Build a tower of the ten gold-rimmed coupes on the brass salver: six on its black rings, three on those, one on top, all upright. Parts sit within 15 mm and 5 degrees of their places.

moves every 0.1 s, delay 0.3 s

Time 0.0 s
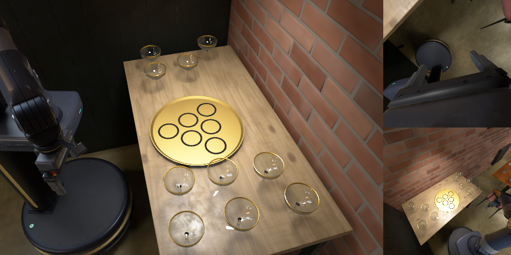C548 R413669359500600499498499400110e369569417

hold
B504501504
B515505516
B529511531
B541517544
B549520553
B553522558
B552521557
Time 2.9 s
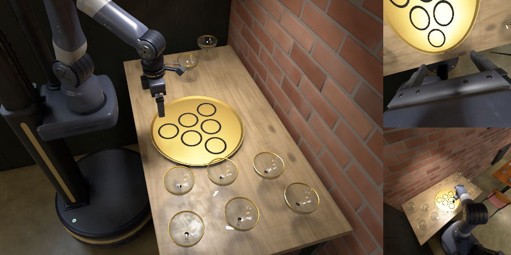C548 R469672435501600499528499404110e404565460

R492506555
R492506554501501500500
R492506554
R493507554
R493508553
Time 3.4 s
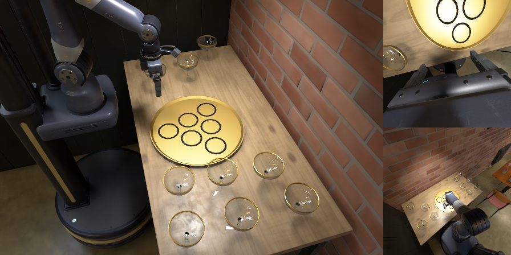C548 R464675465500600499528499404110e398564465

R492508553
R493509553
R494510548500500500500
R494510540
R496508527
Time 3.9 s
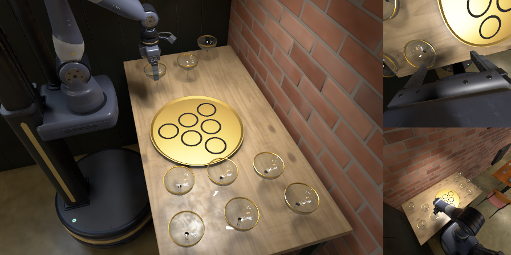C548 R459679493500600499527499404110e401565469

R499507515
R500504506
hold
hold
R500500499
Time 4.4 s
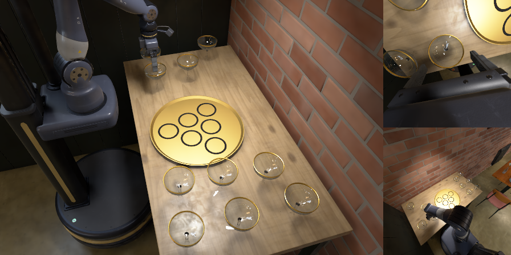C548 R456684512500600499527499404110e407566477

R500501499
R502504499501500500500
R504508499
R504512498
R503514498
R501518498
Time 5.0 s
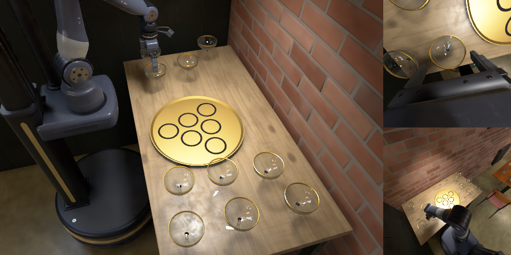C548 R456685512500600500527500404110e408567477

R500521499
R500518499
R500512500
hold
R500501499
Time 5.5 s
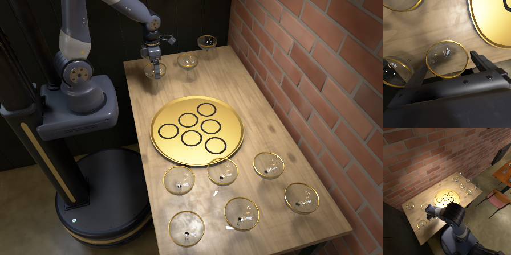C548 R458694512500600500528500404110e415569482

hold
R500500499500500500497
hold
R499500499500500500497
R499500499500500500497
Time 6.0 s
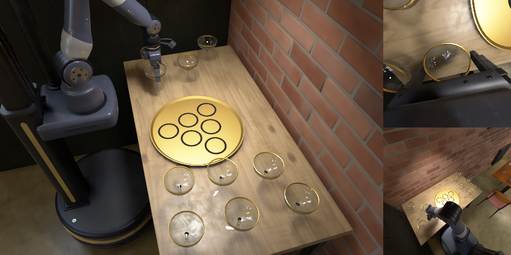C548 R458697512500600500528500404110e418570483

hold
R500499500500500500497
hold
R500499499501500499497
hold
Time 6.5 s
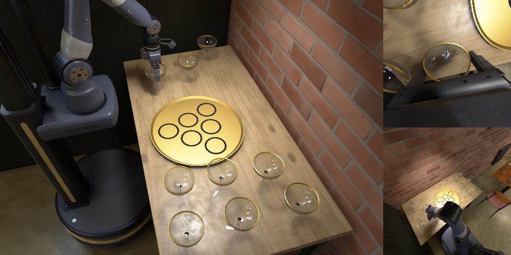C548 R458697512500600500528500404104e418570484

R500500499500500500497
hold
hold
hold
R500493499500500500497
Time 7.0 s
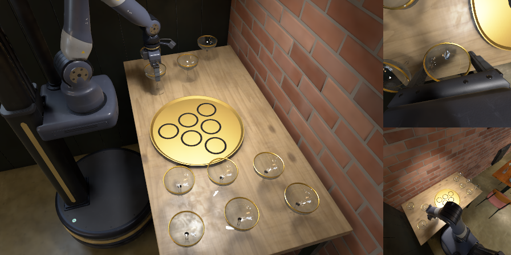C548 R458697512500600501528501404101e417570483

R501486498
R505481489
R510480479
R517482466
R522487457
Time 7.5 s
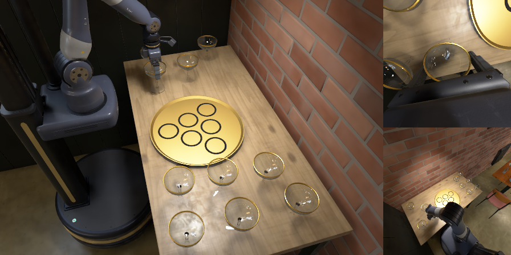C548 R458693511500600500528500404101e415569482

R524491452
R524494451
R524496451
R525497451
R525499450
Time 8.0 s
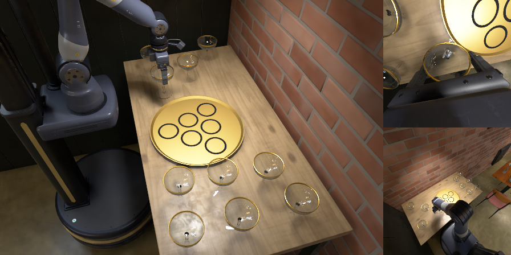C548 R469686491500600501527501404101e413567473

R525500450
R525502451
R525503450
R525505450
R524506452
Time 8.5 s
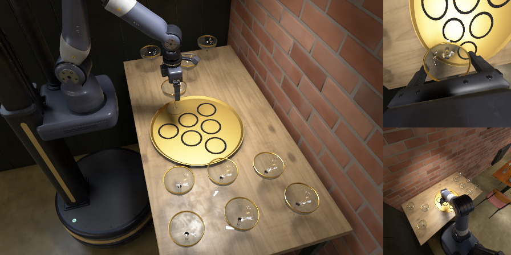C548 R483685464500600501527501404101e420569465

R521509457
R518510464
R512510477
R506509488
R502506496
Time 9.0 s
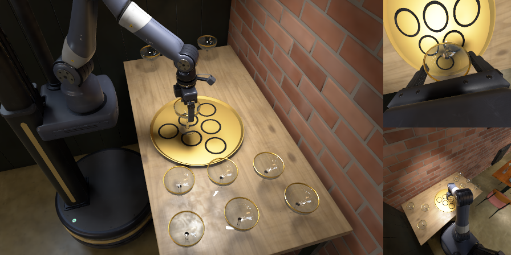C548 R496689440500600500528500404101e432575455

hold
hold
R499499500
hold
hold
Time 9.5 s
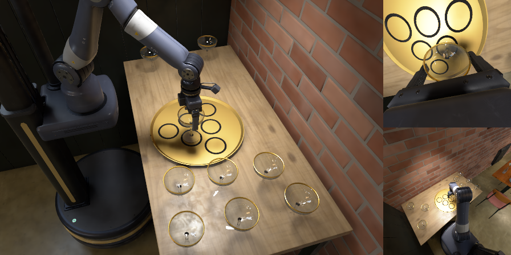C548 R498692435500600500528500404101e437578452

R500501499
R499503499
R499505499
R499506500
R500505500
R500502500
R499501500
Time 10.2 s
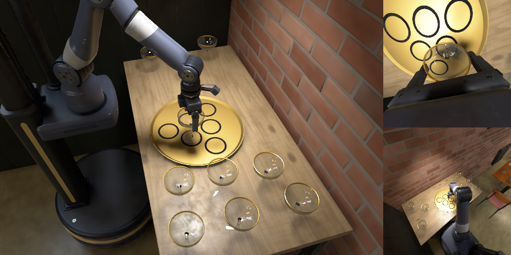C548 R498694435500600500528500404101e438578451

R499501500500500501509
hold
hold
hold
hold
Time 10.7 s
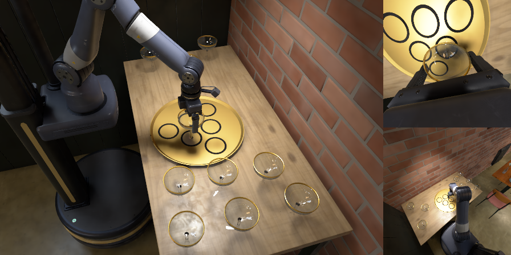C548 R498696435499600500528500404105e439579451

hold
hold
hold
R499499500
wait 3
R499493500501500499500
R499485501
R499477504
R499473511
R499475526
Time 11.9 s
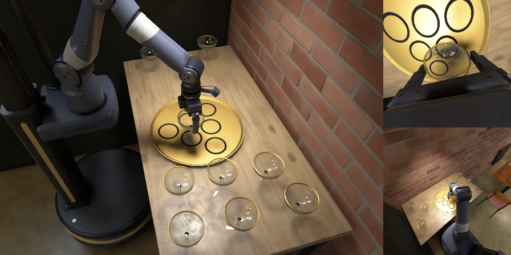C548 R498695435500600500528500404110e439579451

R499481541
R498488550
R498492554500500500500
R498495554
R498497554
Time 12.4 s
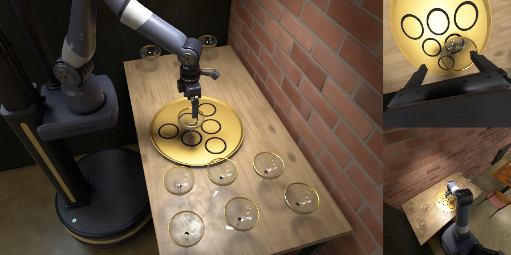C548 R498683445500600501527500404110e431574457

R498499555
R498500555
R498502555
R498503555
R498503554
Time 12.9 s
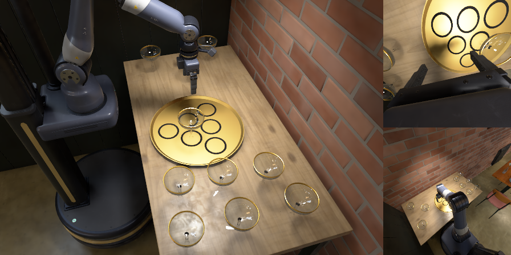C548 R496680475500600500527500404110e428572468

R498504554
R498506553
R498507553
R498508548500500500500
R498509539
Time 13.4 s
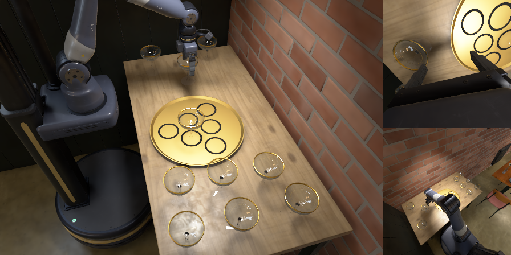C548 R495682505500600500527500404110e431575480

R499508525
R499506513
R499504505
hold
hold
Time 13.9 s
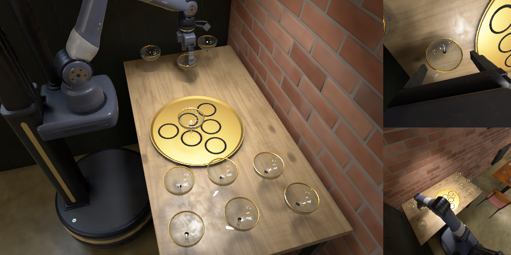C548 R494686528500600500527500404110e434580492

R500499499
R500500499
R500503499
R500508498
R500515498
R500520498
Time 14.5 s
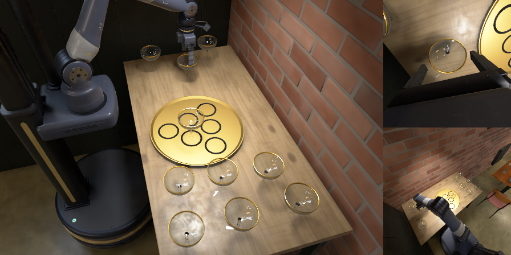C548 R494688530500600500527500404110e435581493

R500516499
R499510499
R499504499
R499501499
hold
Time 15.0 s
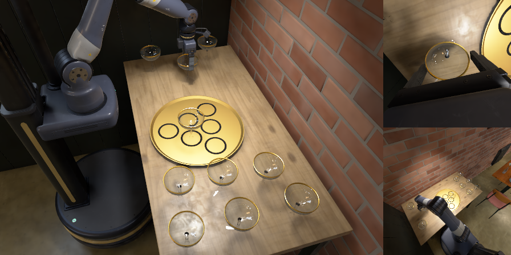C548 R494695529500600500527500404110e438584494

R499499499500500500497
hold
R500499499500500499497
hold
R499499499500500500497
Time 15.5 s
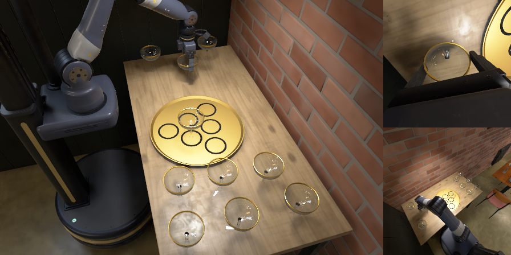C548 R494697529500600500527500404107e439584495

hold
R500499500501500500497
hold
R499500499500500500497
R499500499
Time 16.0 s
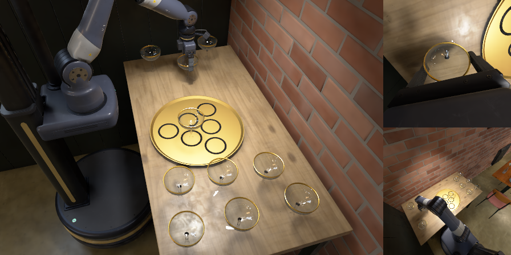C548 R494697529500600500527500404100e439584495

R499500499500500500497
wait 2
R499493499
R500487498
R503482491
R507480481
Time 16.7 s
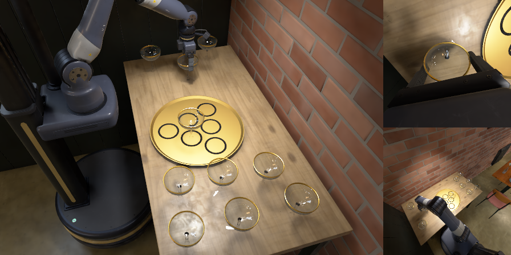C548 R494696529500600500527500404099e439584495

R513482468
R517487458
R518492453500500501500
R518494451
R519497451
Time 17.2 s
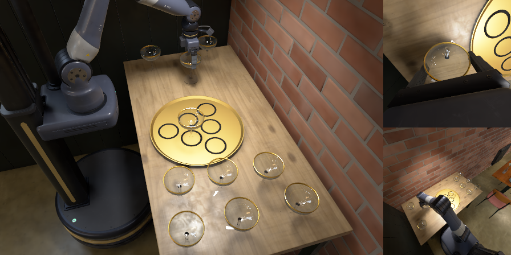C548 R498688519500600500527500404099e437580489

R519498451
R518499451
R518500451
R517502451
R516503451
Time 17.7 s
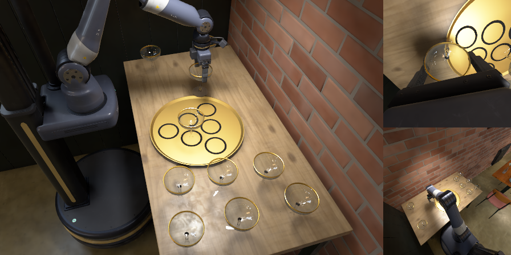C548 R509686493499600500527501404099e441580478

R515504451
R514505452
R511506457
R506507464
R501507476
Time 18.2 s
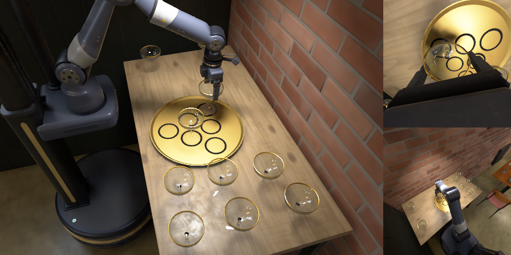C548 R519688467499600500527500404099e447584467

R499506487
R498503495
hold
hold
hold
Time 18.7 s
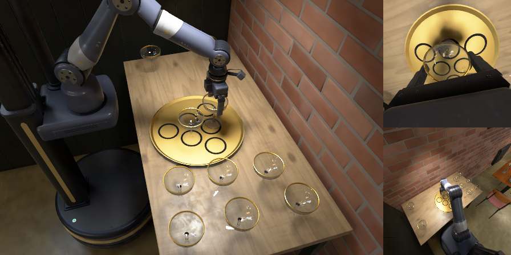C548 R522692453499600500527500404099e451587459

R497500498
R494502496500500499500
R494504495
R495505497
R497504499
R498503499
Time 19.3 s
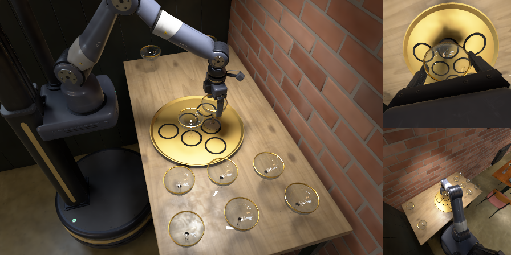C548 R521693452500600500527500404099e451587459

hold
R499500500500500500511
hold
hold
hold
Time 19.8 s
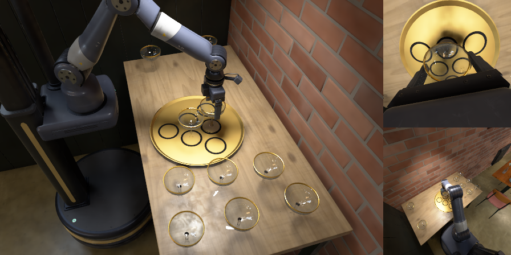C548 R519695451500600500527500404099e451587458

hold
hold
R499493500
R499485500
R496477504
R492474510501501500500
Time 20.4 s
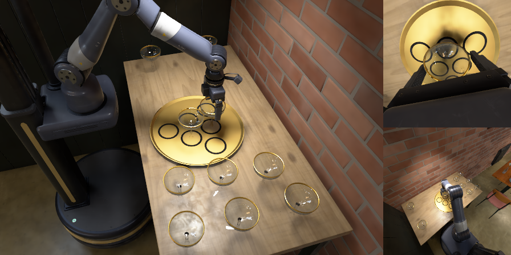C548 R519695451500600500527500404110e451587458

R483476523500502500500
R475483534500504501500
R470488542500505500500
R469492544500505500500
R468494545500505500500
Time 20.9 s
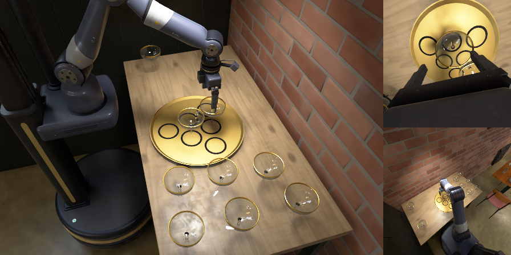C548 R514683458500600500525500403110e444581461

R468496545500506500500
R468498544501506501500
R467499545501506501500
R467500545500507500500
R468500544500507500500
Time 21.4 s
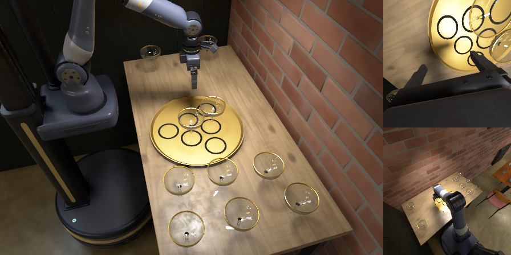C548 R497680482501600500515499401110e430573470

R468501544501507500500
R468502545501507500500
R469502544501506501500
R469503544501506501500
R468504544500506500500
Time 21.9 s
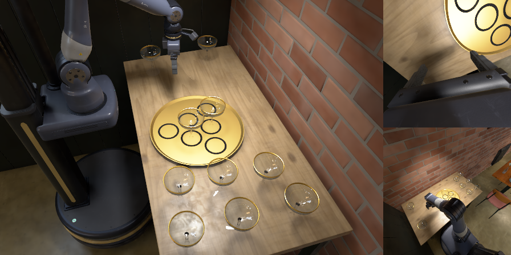C548 R479681506501600500502500400110e420570477

R468504545500506500500
R469505545501505500500
R469507544501505500500
R472508539501504500500
R477508533501503501500
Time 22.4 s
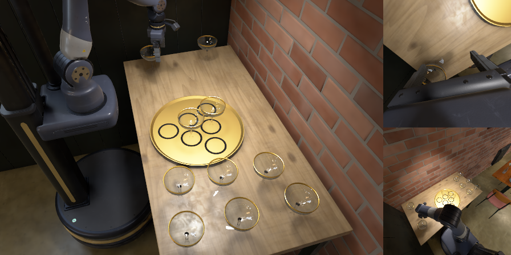C548 R461683530501600499491499400110e414570485

R485507522
R492507512
R497504504
hold
hold
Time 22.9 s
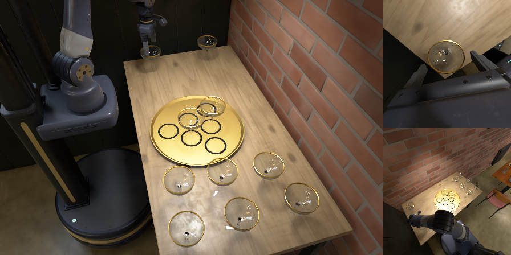C548 R449687548500600500485500401110e412572495

R500499499
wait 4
R500504498
R500509498
R500515498499500499500
R500519498
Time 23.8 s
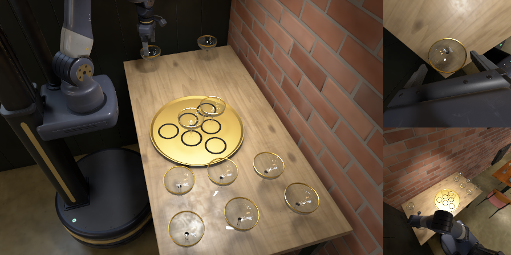C548 R448687548500600500485500401110e413573496

R500516499500500500500
R500510499
R500505499
R500501499
hold
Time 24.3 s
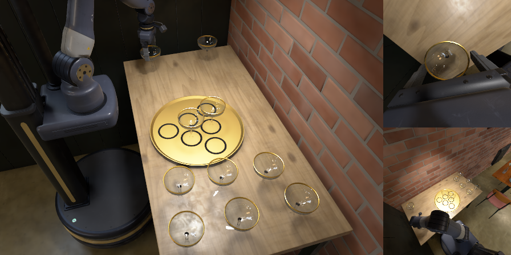C548 R449695548500600500485500401110e416575501

R500499499500500500497
hold
R500499499500500500497
hold
R500499499501500500497
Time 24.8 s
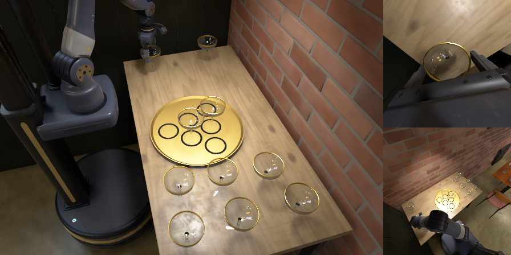C548 R449697548500600500485500401107e416576501

hold
R500500499500500500497
hold
R499500499500500500497
hold
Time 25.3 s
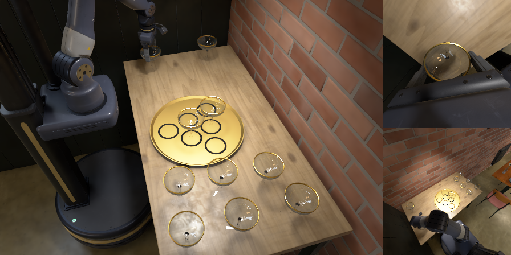C548 R449697548500600500485500401101e416576501

R500499499500500500497
hold
hold
R500493499501500500497
R500486498
R503480490500501500500
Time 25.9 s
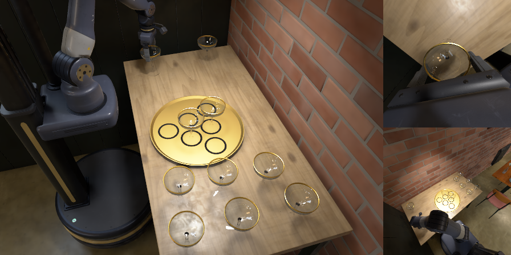C548 R449697548500600500485500401098e416576501

R508478480500502500500
R514480467500503500500
R518485457500505500500
R520489452500507500500
R521492451500507500500
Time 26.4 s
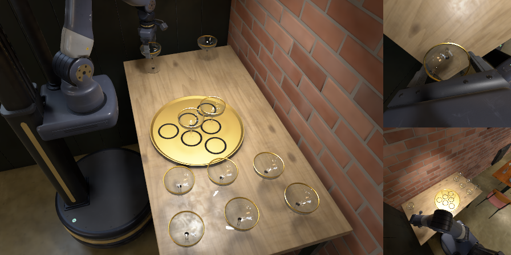C548 R451689544500600500484500401098e414572495

R521495451500507500500
R522497450499508500500
R522498450499509500500
R523500451500509500500
R523502451500508500500
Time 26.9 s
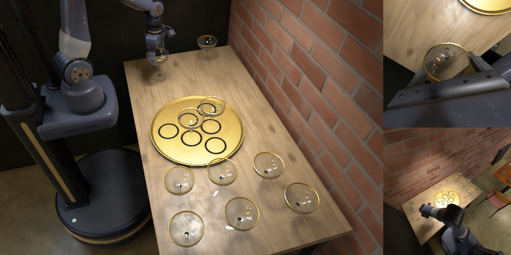C548 R462684520500600501473501404098e412568481

R523503452499508500500
R524504451499508500500
R525506452499508499500
R526508453499507499500
R526510454499506500500
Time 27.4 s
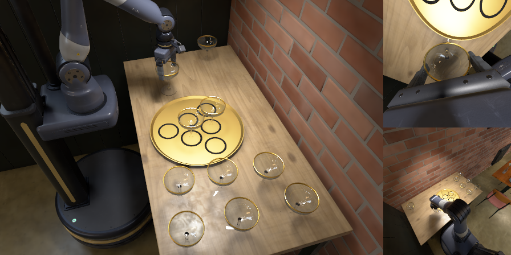C548 R475684494500600501458501409098e417568473

R523511461500505500500
R520511468500504500500
R514508478
R509505487
R504502494
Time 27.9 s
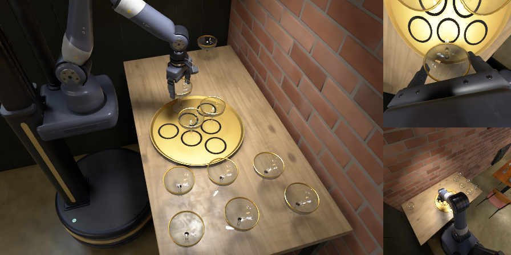C548 R488689470500600501447501415098e428572466

hold
hold
hold
hold
hold
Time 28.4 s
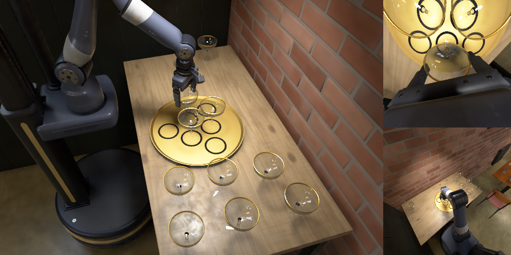C548 R493692463500600501445500416098e433574464

R499500501
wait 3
R502501497
R504503494499500499500
R504505494
R502505496500500500500
R501504497
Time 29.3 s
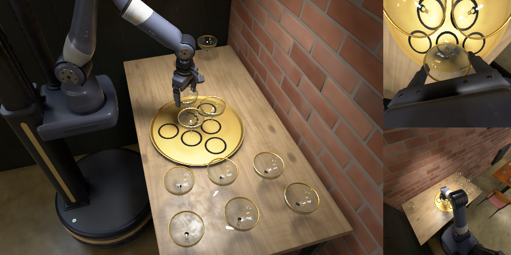C548 R493692463500600500445500416098e433575464

R500503499
hold
R500501500500500500512
hold
hold
